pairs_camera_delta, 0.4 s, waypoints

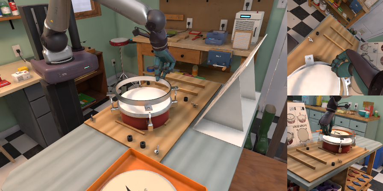R 63 -73 794, -15 96 23, 59 -10 80, 0, tips 15 42 123, 23 52 124, 7 54 125, -10 43 56, -22 42 51. Base. Camera 469, -5 -86 -50

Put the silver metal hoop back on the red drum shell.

position x=+1 y=+4 z=+2 rotation rx=-0.6 ry=+0.0 rz=+0.0 thumb thumb_x=+7 thumb_y=+42 thumb_z=-29 index index_x=-5 index_y=-19 index_z=-10 middle middle_x=-3 middle_y=-24 middle_z=-16 ring ring_x=+0 ring_y=+0 ring_z=+0 little little_x=+0 little_y=+0 little_z=+0 | base forward=+0 left=+0 turn_left=+0.0
